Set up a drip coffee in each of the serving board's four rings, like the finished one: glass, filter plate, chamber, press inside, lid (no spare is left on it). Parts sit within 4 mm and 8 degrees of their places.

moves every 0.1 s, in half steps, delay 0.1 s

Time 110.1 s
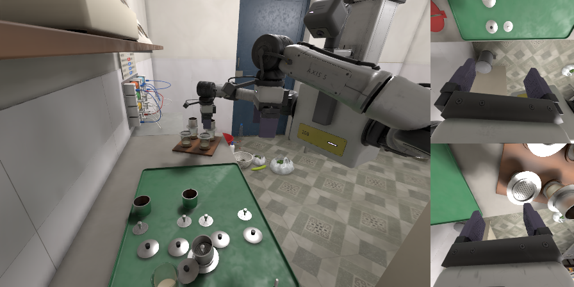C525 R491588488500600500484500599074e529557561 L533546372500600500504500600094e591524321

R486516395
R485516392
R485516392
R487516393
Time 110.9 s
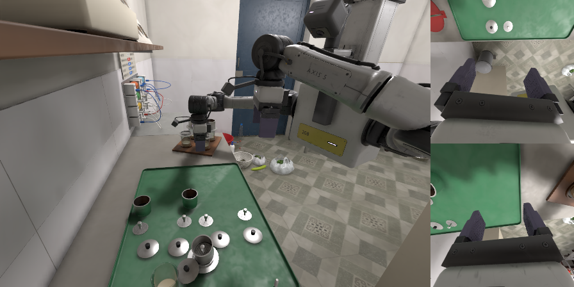C525 R486595441500600500484500599074e503565521 L533546372500600500504500600094e591524321

R487518393
R486520395
R485524397
R484526399
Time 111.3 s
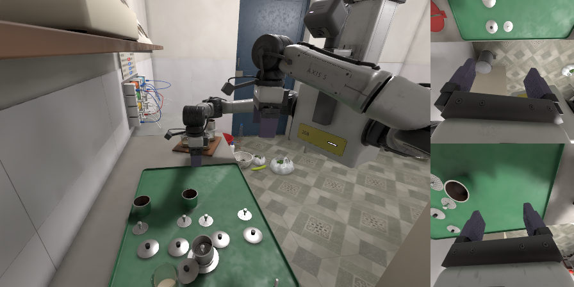C525 R483599418500600500484500599074e499567499 L533546372500600500504500600094e591524321

R486528404
R487530413
R488532429
R492532455
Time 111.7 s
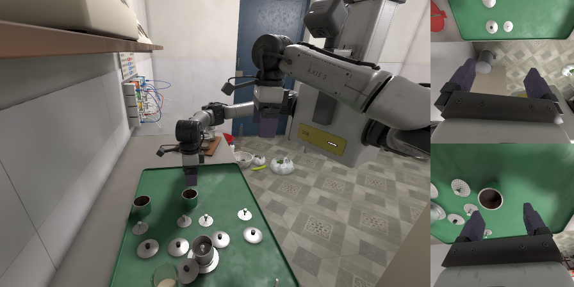C525 R481606397500600500484500599074e500569478 L533546372500600500504500600094e591524321

R496530479
R496522494
R497514501
hold
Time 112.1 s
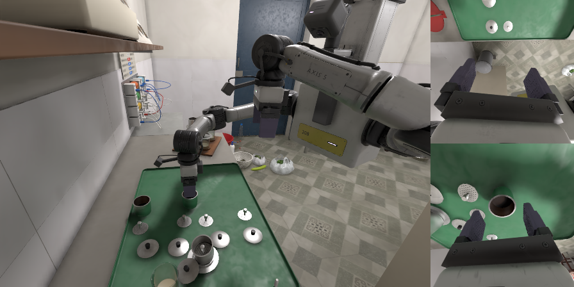C525 R480611392500600500484500599074e502571471 L533546372500600500504500600094e591524321

hold
hold
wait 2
R500512500
R503526499
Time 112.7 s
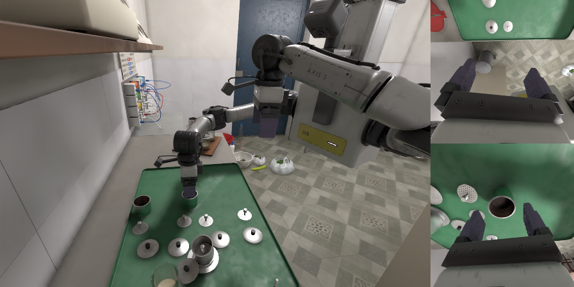C525 R480612393500600500484500599074e502571471 L533546372500600500504500600094e591524321

R503534499
R500532500
R500530500
R500524500500498500490
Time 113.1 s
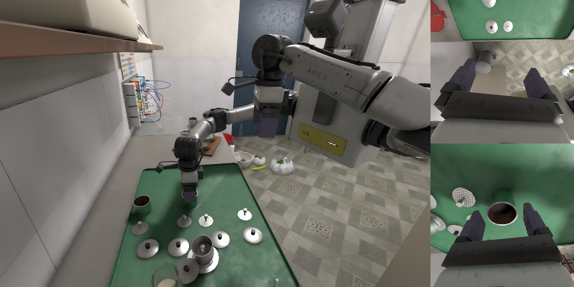C525 R480618393500600500484500599074e502574471 L533546372500600500504500600094e591524321

R501516498
R499510497500500500500
hold
R500502500
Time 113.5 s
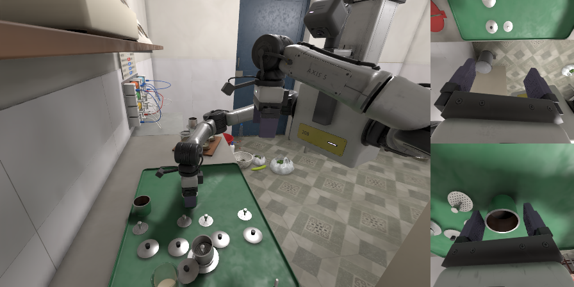C525 R480622392500600500483500599074e503576471 L533546372500600500504500600094e591524321

R502500501500500500480
hold
R500500500
hold
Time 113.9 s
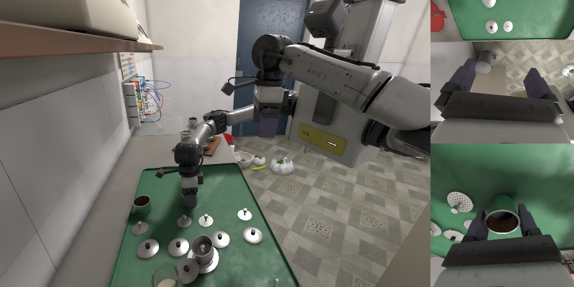C525 R480622392500600500484500599057e503576471 L533546372500600500504500600094e591524321

hold
hold
R498482510
R497464521
R494454539
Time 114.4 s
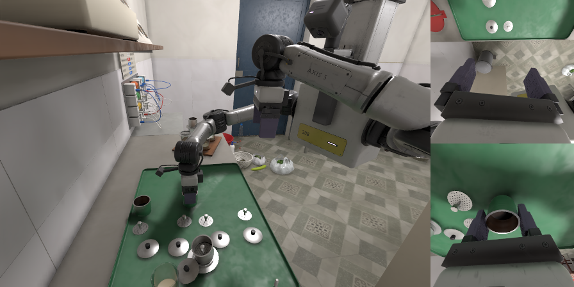C525 R480620394500600500483500599056e502576471 L533546372500600500504500600094e591524321

R489452559
R486452579
R485452592
R484454598
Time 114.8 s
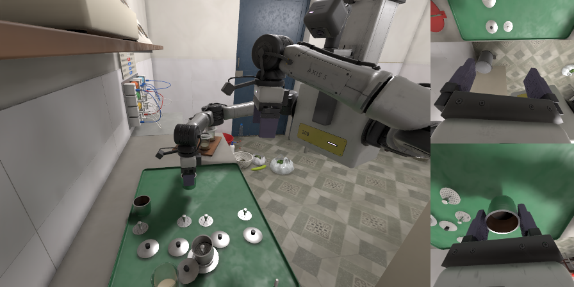C525 R478610408500600500484500599056e500571484 L533546372500600500504500600094e591524321

R485458601
R486464604
R486466604
R485468605
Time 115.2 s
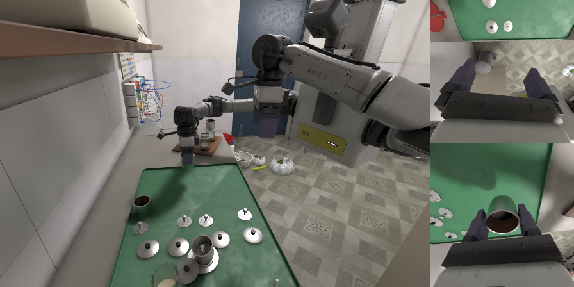C525 R474601430500600499483500599056e500567504 L533546372500600500504500600094e591524321

R485468605
R486470604
R487472606
R485476607
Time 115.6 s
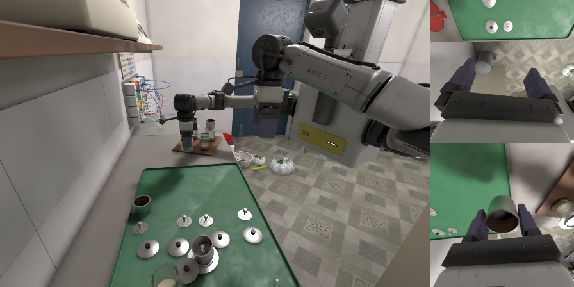C525 R471594453500600500483500599056e504563523 L533546372500600500504500600094e591524321

R483476606
R483476606
R485476607
R487478606
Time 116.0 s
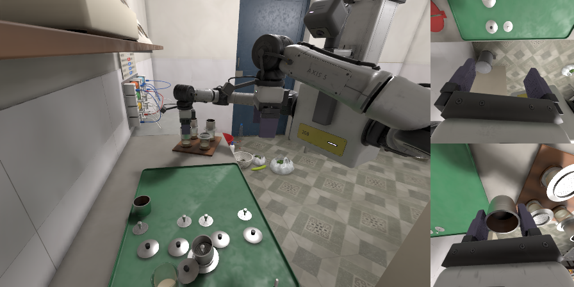C525 R467589476500600500483500599056e512561540 L533546372500600500504500600094e591524321

R487482606
R486488604
R486494595
R488504580
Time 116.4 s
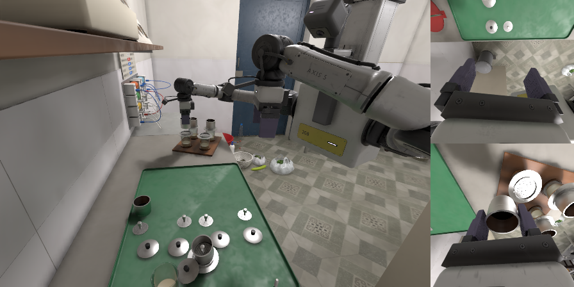C525 R464585499500600500483500599056e520558552 L533546372500600500504500600094e591524321

R490514561
R493524536
R497530516
R499524506
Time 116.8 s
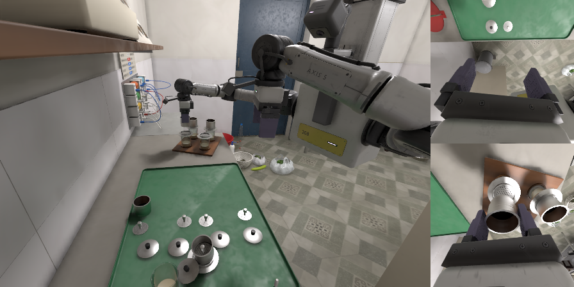C525 R462589510500600500483500599056e526558558 L533546372500600500504500600094e591524321

R499512502
R500504500
R500502500
hold
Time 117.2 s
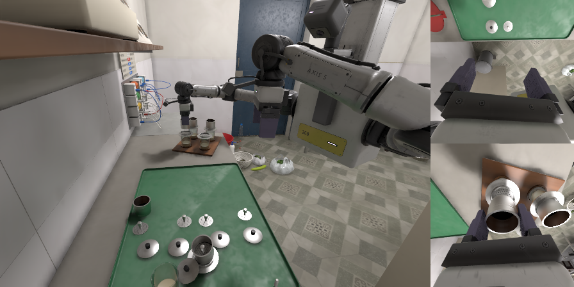C525 R462592511500600500483500599056e526559559 L533546372500600500504500600094e591524321

hold
hold
R498502499
R498506499
R500510500
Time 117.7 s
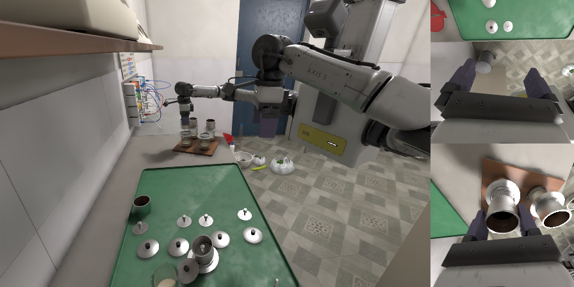C525 R462592511500600500484500599056e526559559 L533546372500600500504500600094e591524321

R502510501
R502510501
R500510500
R500512500
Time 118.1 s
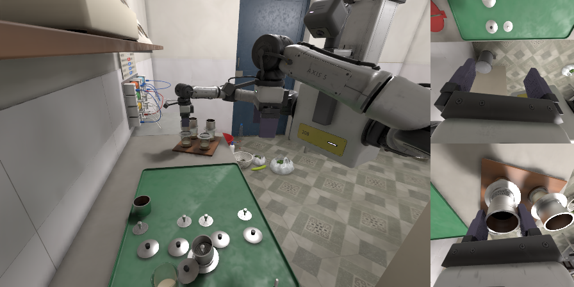C525 R462594511500600500484500599056e527559559 L533546372500600500504500600094e591524321

R500512500
R499512502
R500512500
R500512500
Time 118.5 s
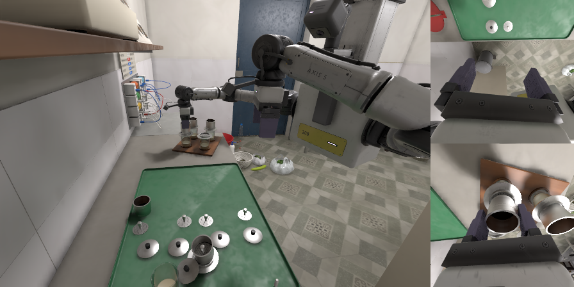C525 R462597511500600500484500599056e527559559 L533546372500600500504500600094e591524321

R500510500
R500510500
R502512501
R502512501
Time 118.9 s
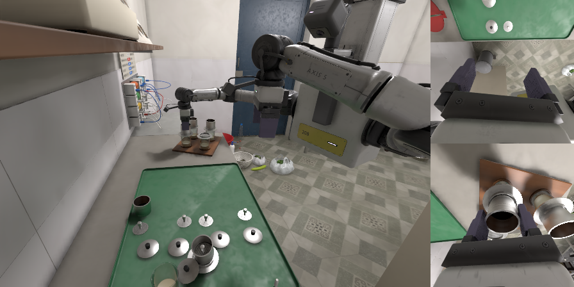C525 R462600511500600500484500599056e527560559 L533546372500600500504500600094e591524321

R500508500
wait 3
R501504498500500500515
hold
hold
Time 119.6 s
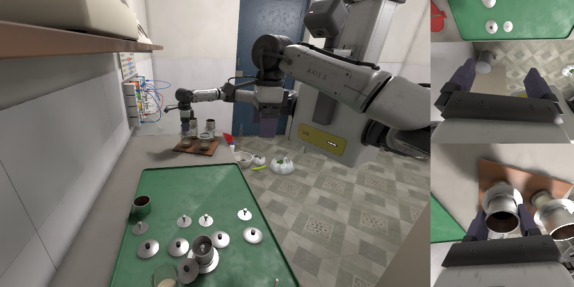C525 R462601511500600500484500599056e527560559 L533546372500600500504500600094e591524321

hold
hold
hold
hold
hold
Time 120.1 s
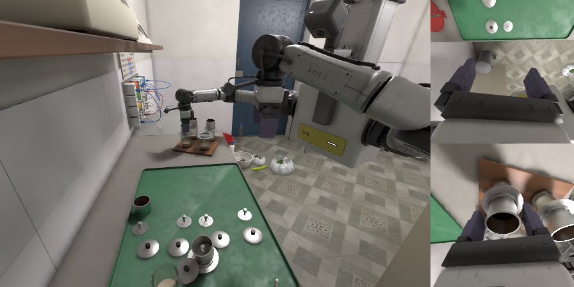C525 R462601511500600500484500599071e527560559 L533546372500600500504500600094e591524321

R499478502
R499454502
R498440499e493482497
R496442494500500500503
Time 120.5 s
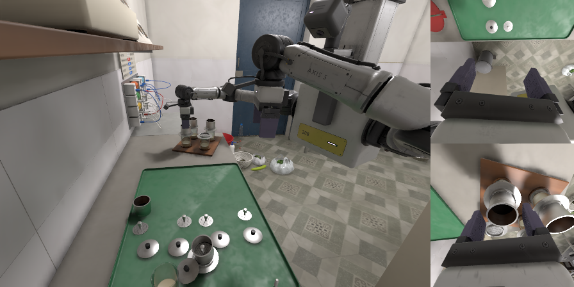C525 R462595511500600500484500599071e527559559 L533546372500600500504500600094e591524321

R495454478
R490470458
R484488434501502498500
R478502413501506498500
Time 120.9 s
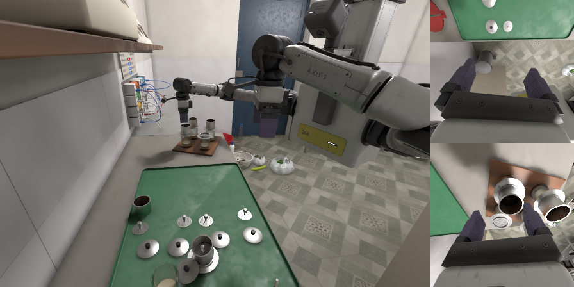C525 R460586505500600500484500599074e523557555 L533546372500600500504500600094e591524321

R474510403500508500500
R473514400499510502500
R473520400500512500500
R473524400500512500500
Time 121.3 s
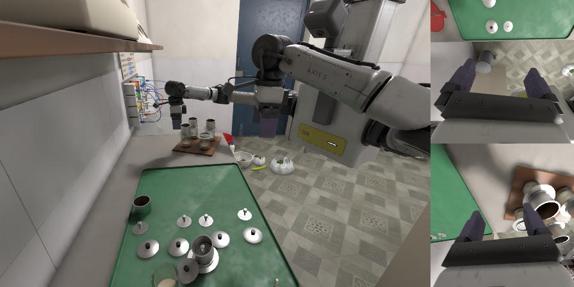C525 R455588483500600500491500600074e513559541 L533546372500600500504500600094e591524321

R472524402499514502500
R472526402500514500500
R471528404500514500500
R469528403499512502500
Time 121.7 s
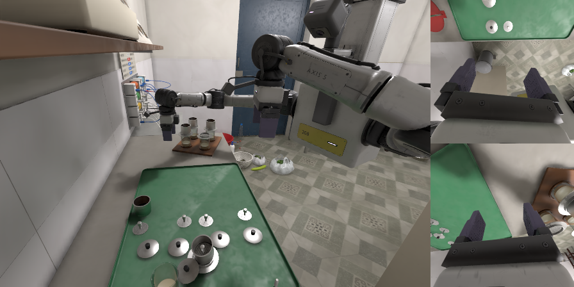C525 R449594461501600500501500600074e504562523 L533546372500600500504500600094e591524321

R469532403499510502500
R471538404500508500500
R474540416500506500500
R480538432
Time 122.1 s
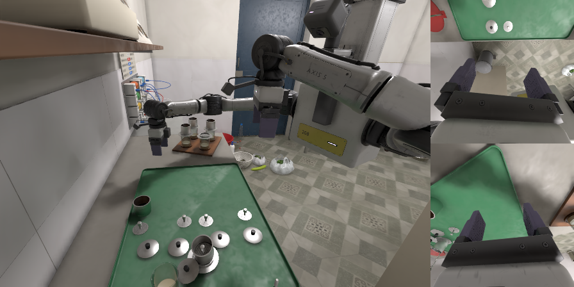C525 R443601440501600500508500600074e499564501 L533546372500600500504500600094e591524321

R487534455
R494528475
R497520492
R501514498
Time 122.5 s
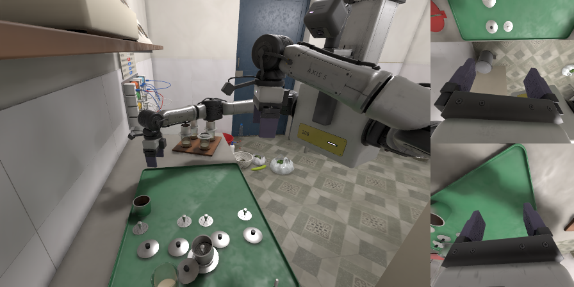C525 R441608431501600500509500600074e499566488 L533546372500600500504500600094e591524321

hold
hold
hold
B501499504
B504498518
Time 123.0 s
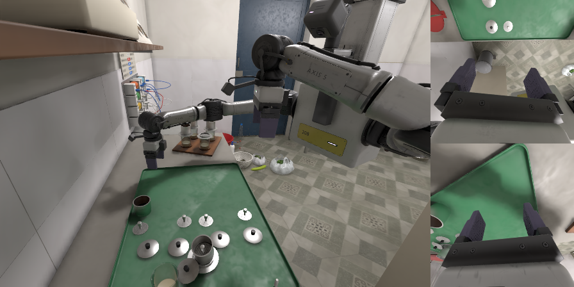C525 R441609431501600500509500600074e499567488 L533546372500600500504500600094e591524321

B509497536
B513495550
B515494558
B515493558
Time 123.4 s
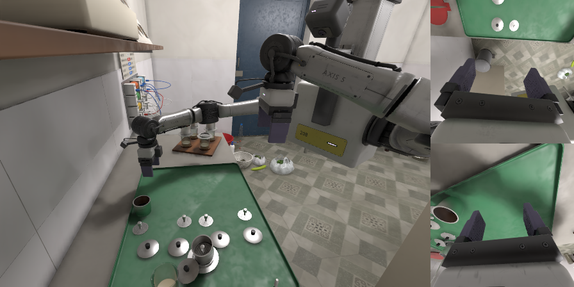C525 R440609413501600500499500600074e492567475 L537546363500600500495500600094e600524317

B512493551
B509495537
B504498519
hold
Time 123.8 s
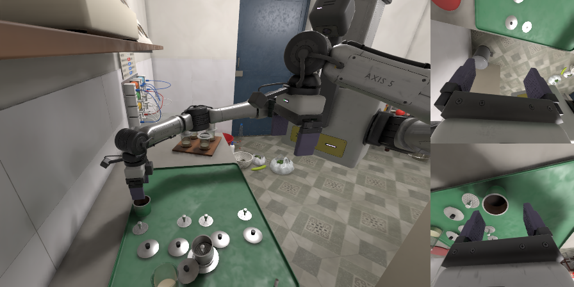C525 R440609384501600500484500599074e482567453 L544546349500600500480500598094e613524314

R500502504
hold
hold
hold
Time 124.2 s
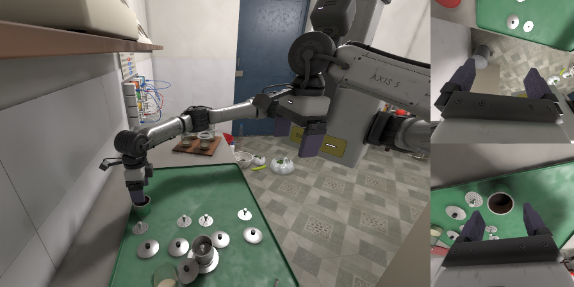C525 R441609383501600500484500599074e482567452 L545546349500600500479500598094e614524314

hold
hold
R499514497
R498530495
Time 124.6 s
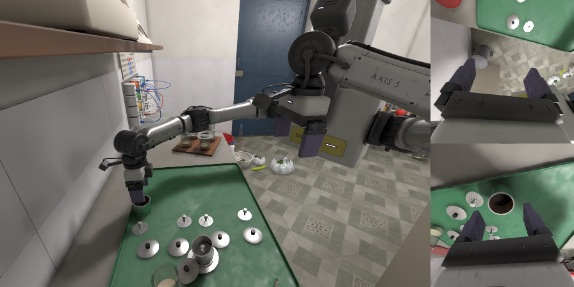C525 R440609383501600500483500599074e482567452 L545546349500600500479500598094e614524314

R498536495
R499536497
R499536497499500502500
R500536500499500502490
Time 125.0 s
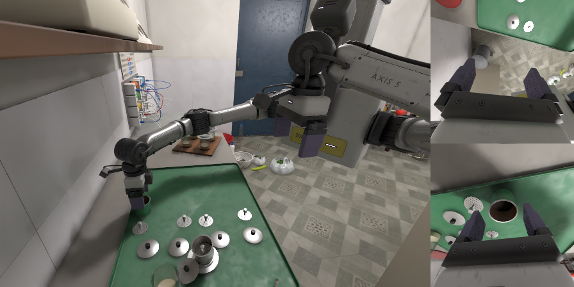C525 R440616382501600500483500599074e483570451 L545546349500600500479500598094e614524314

R500526500
R500516500
R500508500
hold
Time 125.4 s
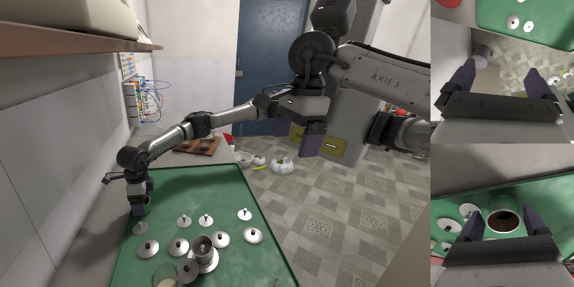C525 R440622382500600500483500599074e484573451 L545546349500600500479500598094e614524314

hold
R500498500500500500476
hold
hold
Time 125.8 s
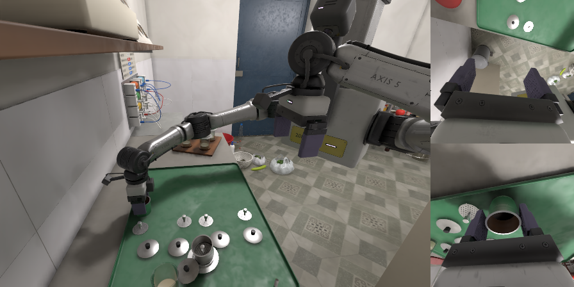C525 R440623382500600500483500599057e484573451 L545546349500600500479500598094e614524314

hold
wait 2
R502482505
R504464515
R510454531
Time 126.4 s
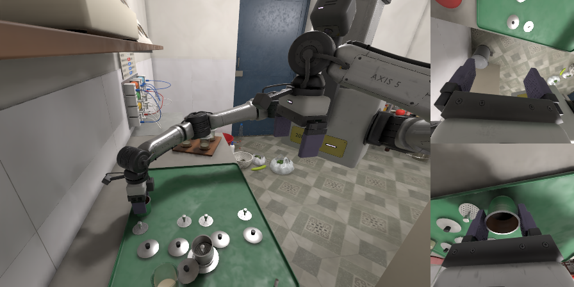C525 R440621382500600500483500599056e483572451 L545546349500600500479500598094e614524314

R518456548
R525456566
R530458579501500498500
R534462590
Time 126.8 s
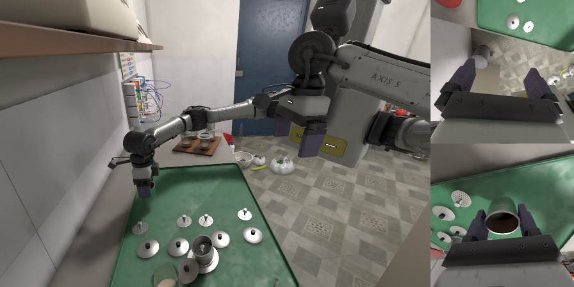C525 R444611392499600499483501599056e480569466 L545546349500600500479500598094e614524314

R539464594
R542466596
R544470597
R543472598
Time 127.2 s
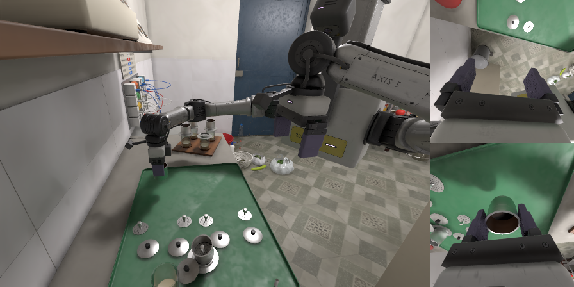C525 R452603412499600499483500599056e479567488 L545546349500600500479500598094e614524314

R543474598
R542474598
R540476597
R540476597
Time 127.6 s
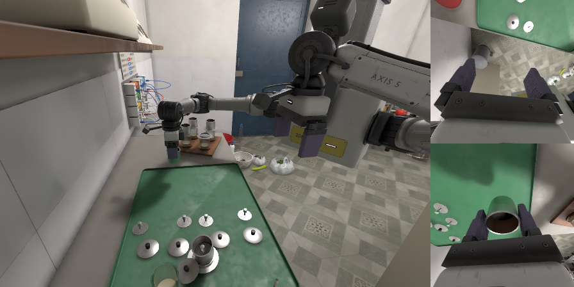C525 R461597433499600500483500599056e484563511 L545546349500600500479500598094e614524314

R540478597
R541480599
R542482602
R542482602
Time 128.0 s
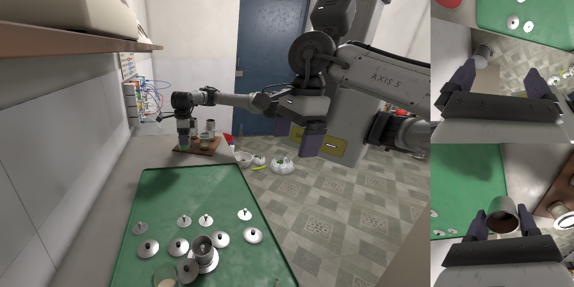C525 R469592455500600500483500599056e494558532 L545546349500600500479500598094e614524314

R543482600
R542484598
R542484598e592472572
R542488598e599476567
